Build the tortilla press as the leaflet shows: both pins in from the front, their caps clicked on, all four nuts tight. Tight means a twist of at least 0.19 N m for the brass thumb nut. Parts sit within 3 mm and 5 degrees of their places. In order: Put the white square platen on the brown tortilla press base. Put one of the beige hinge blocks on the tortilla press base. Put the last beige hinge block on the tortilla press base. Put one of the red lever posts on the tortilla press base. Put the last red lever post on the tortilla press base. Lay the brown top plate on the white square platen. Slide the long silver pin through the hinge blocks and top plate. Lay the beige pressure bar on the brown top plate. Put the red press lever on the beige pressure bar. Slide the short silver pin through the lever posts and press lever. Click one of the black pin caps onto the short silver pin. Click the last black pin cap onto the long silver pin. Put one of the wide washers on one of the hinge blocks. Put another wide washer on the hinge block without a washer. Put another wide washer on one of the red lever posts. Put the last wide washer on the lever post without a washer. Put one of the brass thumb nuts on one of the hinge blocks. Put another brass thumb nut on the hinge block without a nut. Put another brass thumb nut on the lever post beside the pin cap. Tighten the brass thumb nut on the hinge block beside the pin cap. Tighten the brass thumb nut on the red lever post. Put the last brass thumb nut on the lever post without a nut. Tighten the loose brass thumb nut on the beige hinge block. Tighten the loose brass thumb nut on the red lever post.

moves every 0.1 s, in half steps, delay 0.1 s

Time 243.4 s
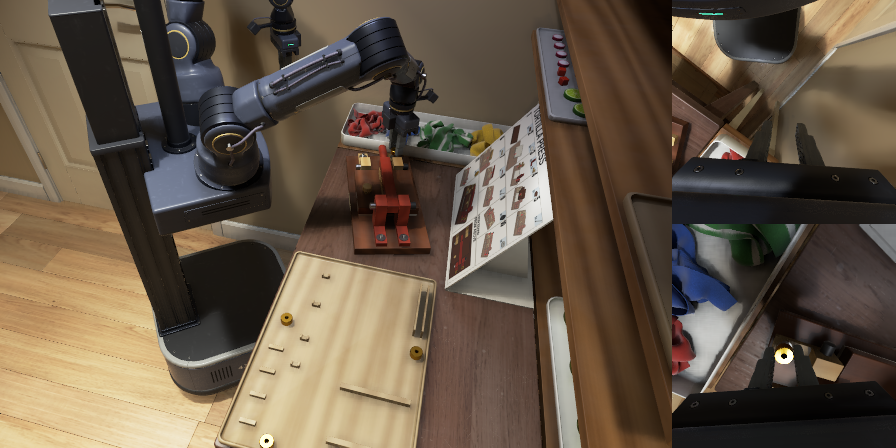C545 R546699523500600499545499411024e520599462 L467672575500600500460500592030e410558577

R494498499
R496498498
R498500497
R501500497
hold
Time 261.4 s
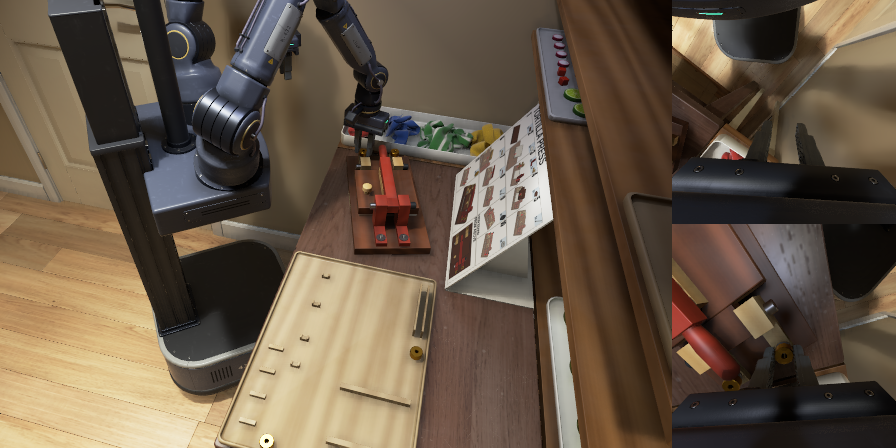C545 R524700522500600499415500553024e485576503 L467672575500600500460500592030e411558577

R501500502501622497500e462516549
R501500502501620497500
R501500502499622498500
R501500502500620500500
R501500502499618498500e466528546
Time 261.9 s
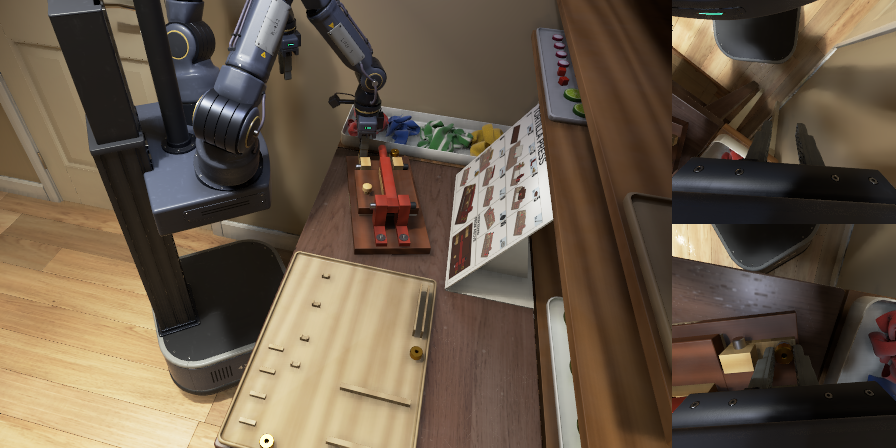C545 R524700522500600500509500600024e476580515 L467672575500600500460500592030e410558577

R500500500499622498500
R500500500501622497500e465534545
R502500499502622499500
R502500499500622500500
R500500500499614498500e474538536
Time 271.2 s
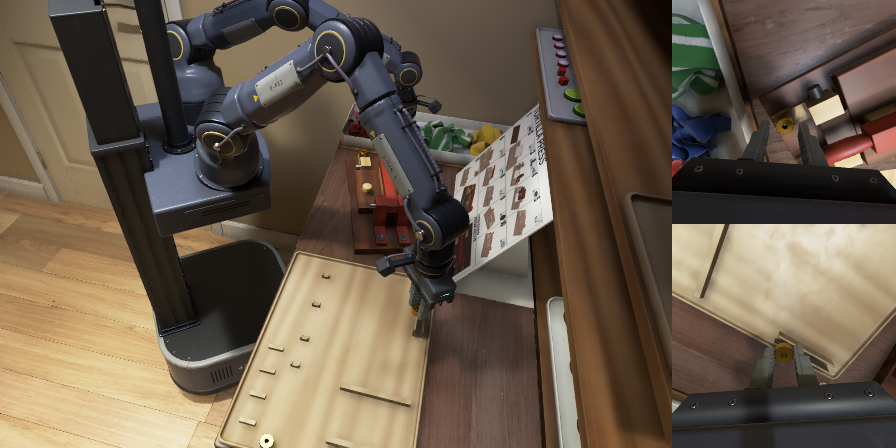C545 R545692387500600500454500589024e505586433 L546697523500600500451500413036e476602525

R498498599500382500500
R499496597500386500500e479474519
R500496598500384500500 L498502501
R500496598500382500500 L498504501
R499496597500382500500 L496510501
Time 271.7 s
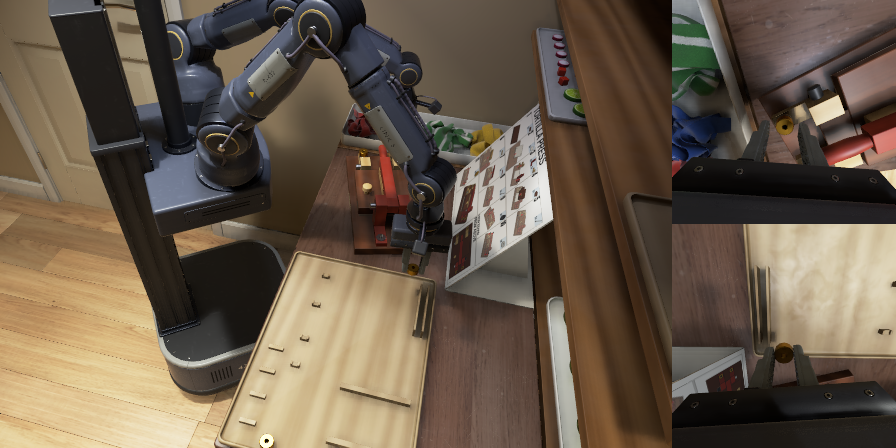C545 R545692413500600500400500503024e497577438 L546697523500600500451500413036e476602525

R497498598500384500500 L496514501
R498498595500386500500 L498516501
R498500592500390500500 L498516501
R498510580501406502500 L497512499
R497522562501426502500e520512513 L497506499500500500464
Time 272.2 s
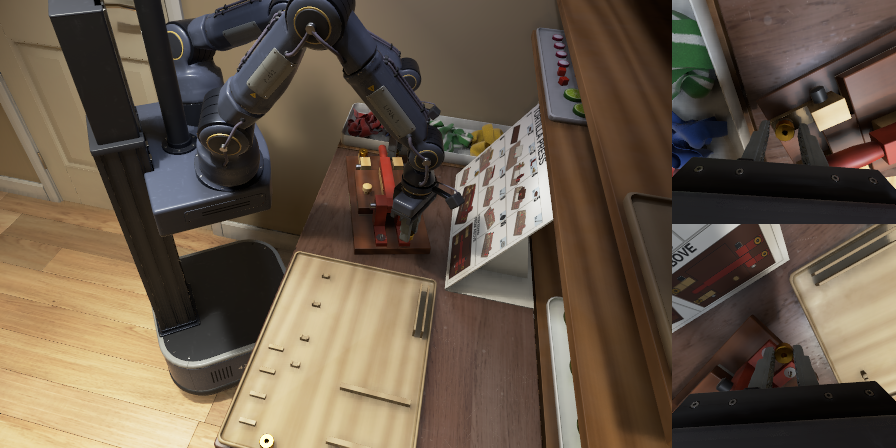C545 R545693437500600500447500415024e494573440 L546701523500600500451500413036e477604525

R498522537502456499500e521512510
R499516520502480499500e515508505
R497506507e507506500
Re503504501 L497498502
hold
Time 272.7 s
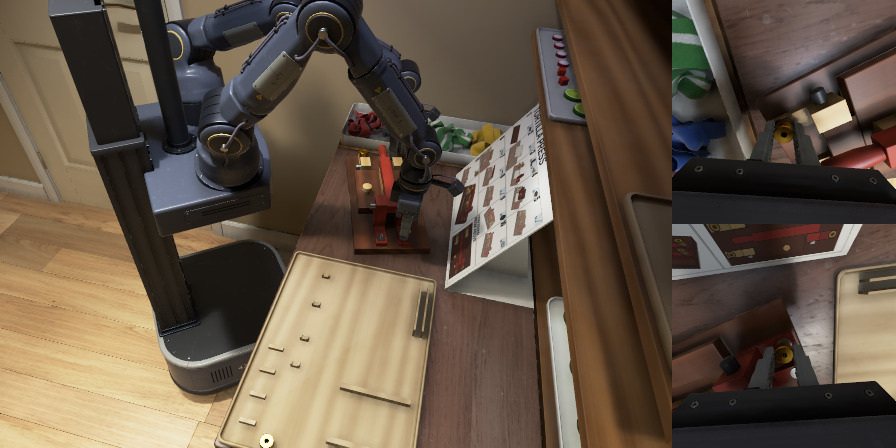C545 R545697444500600501473501404024e498576442 L546702523500600500451500413023e477605525

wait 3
R497498499499498498500
hold
R498500501500500500500
R500500500
R499502498
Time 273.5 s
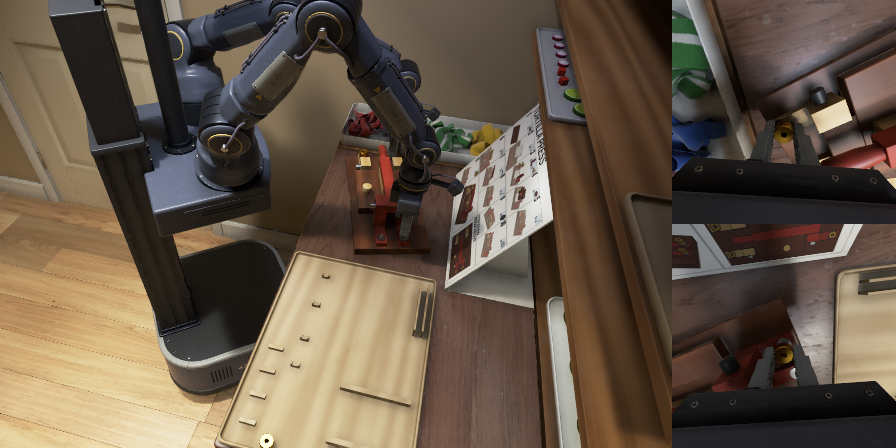C545 R545697444500600500473500404024e497576442 L546702523500600500451500413023e477605525

R498502501
R497504502
R497506502
R497508499e507508493
R498508501e507508488
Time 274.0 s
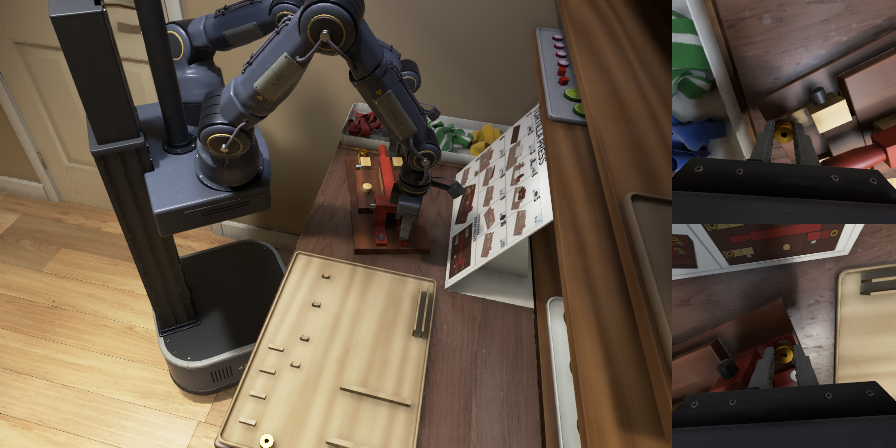C545 R545699444500600500473500404024e498576442 L546702523500600500451500413023e477605525

R498504501e505508490
Re503506493
L498498501
hold
hold
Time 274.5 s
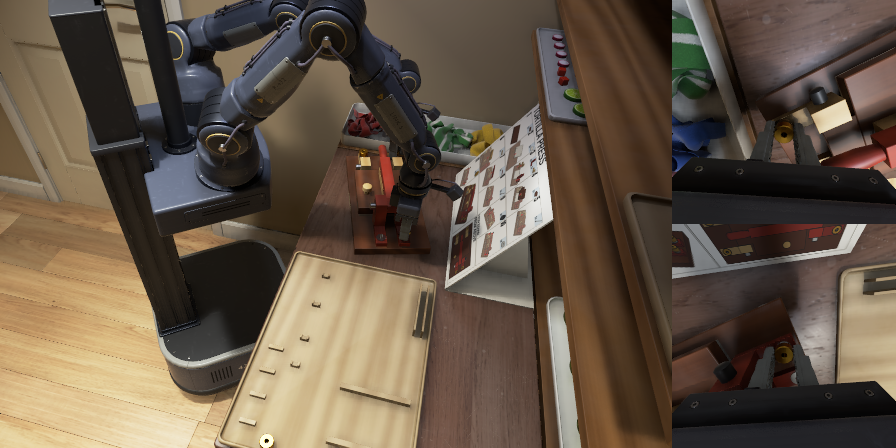C545 R545700444500600500473500404024e499578440 L546702523500600500451500413023e477605525

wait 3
R499498498499516498500 L498498501500518500500
R499498498499538498500 L498498501500542500500
R499498498500572500500e509498528 L498500501499576498500
R499500498500600500500 L498500501499602498500
R498500501500614500500 L497500502500616500500
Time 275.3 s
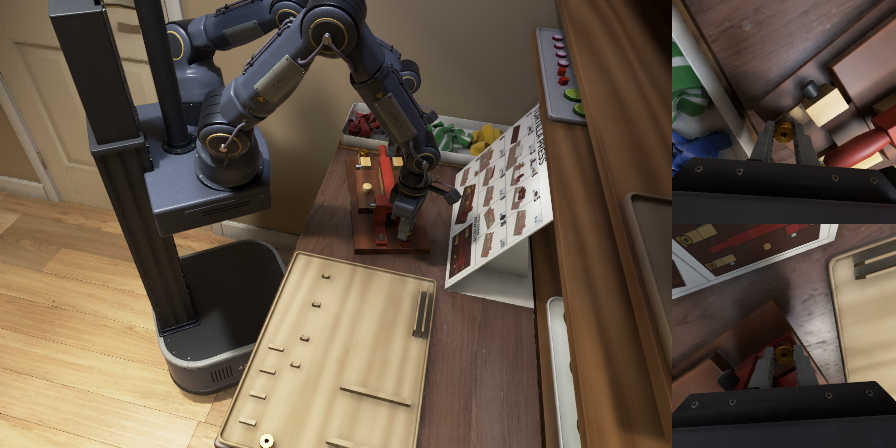C545 R545700444500600501449501414024e500577442 L546702523500600500428500431023e478604527

R497500499498618501500 L499500503500620500500
R497500499498616501500 L499500503499618498500
R497500499498620501500 L499500503499622498500
R497500499498616501500 L499500503499620498500
R497500499498618501500e511504550 L501500502499622498500
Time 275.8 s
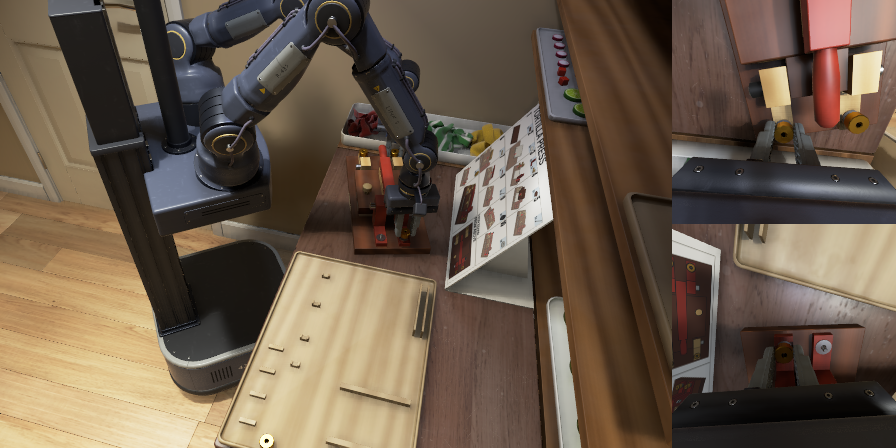C545 R545700444500600501400500501024e501576451 L546702523500600499405500530023e479603535

R497500499500618500500 L501500502501622497500
R497500499500618500500 L501500502499622498500
R497500499500618500500 L501500502499620498500
R497500499501618502500e513512553 L503500501499622498500
R497500499501618502500 L503500501499622498500
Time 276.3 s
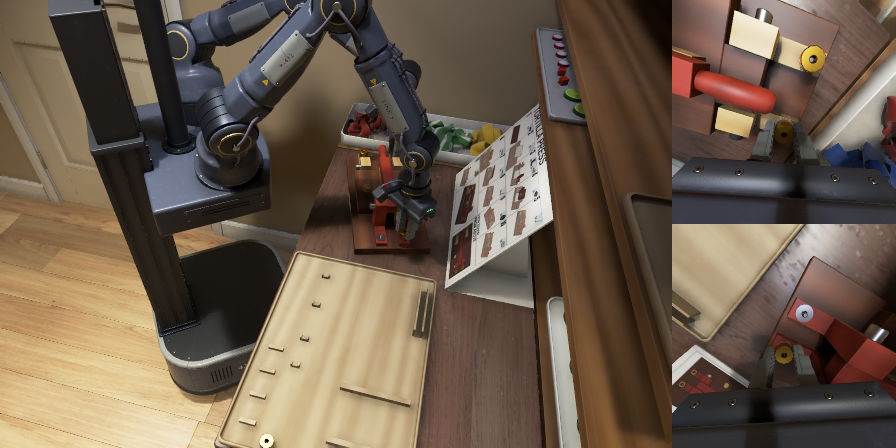C545 R545700444501600500452500588024e503577462 L545702523499600500483500598023e481603543

R497500499500618500500 L502500499498622497500
R497500499500620500500 L502500499498622497500
R497500499500618500500 L502500499499620498500
R497500499500614500500 L501500497499618498500
R499500498500618500500e512530554 L501500497499622498500
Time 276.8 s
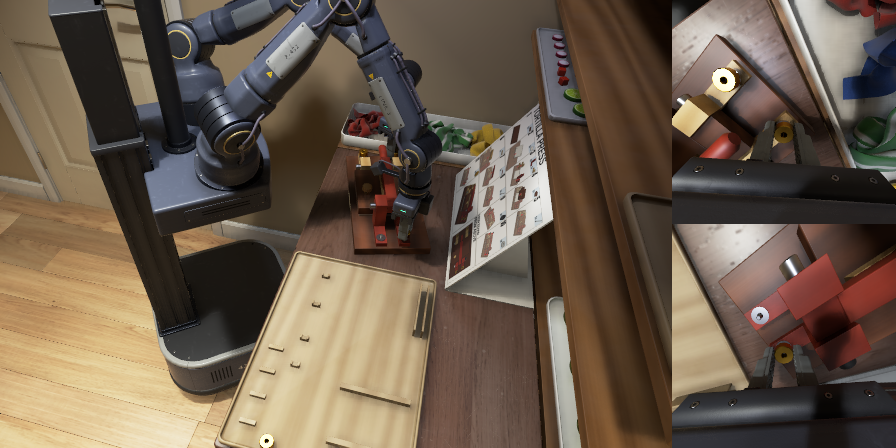C545 R545700444500600500553500585024e506581475 L546702523500600500579500561023e483605550

R499500498500618500500 L501500497499622498500
R499500498500618500500 L501500497497622499500
R499500498500616500500 L499500498497620499500
R499500498500616500500e510536548 L499500498499620498500
R499500498500618500500 L499500498499622498500
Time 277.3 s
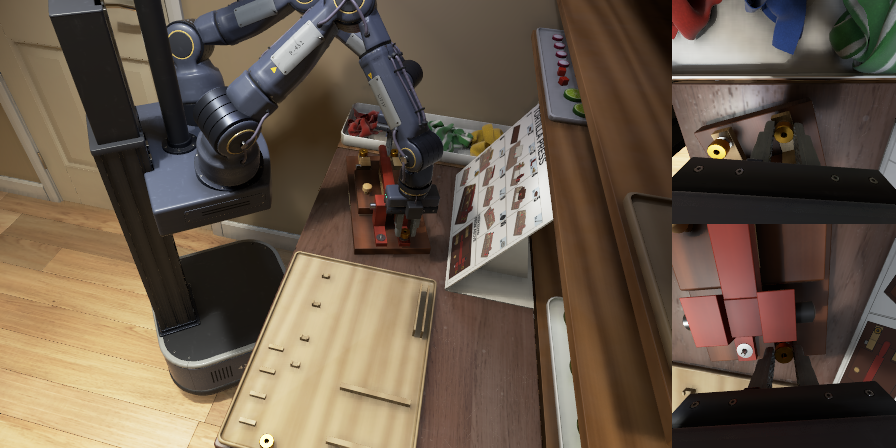C545 R545700444500600500600500496024e508588487 L546702523500600500591500458023e484608557

R499500498498618501500 L499500498500616500500
R499500498498616501500 L497500499500590500500
R499500498500612500500e507538536 L497500499499558498514
R499500498500588500500 L497500499500512500509
R499500498500554500515 L497500499498470501500
